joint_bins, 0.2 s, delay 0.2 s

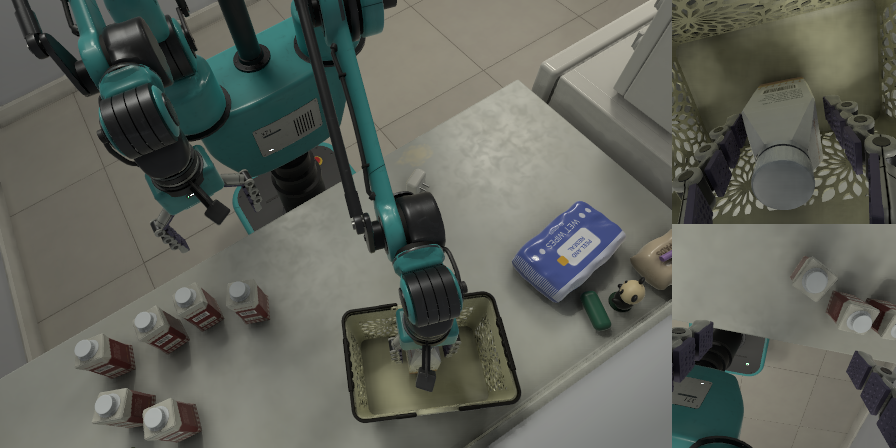R joints 9 0 114 0 90 -9, 425 -239 269, 0 0 -100, 0 -100 0, 116. L joints -18 64 114 0 86 -6, 728 -55 72, 6 -3 -100, -42 -91 0, 73. Torso joints 160. Camera 839 -187 884, -45 15 -88, 51 85 -12

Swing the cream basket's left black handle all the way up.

128 128 128 128 128 128 255 128 122 121 128 128 128 160 128
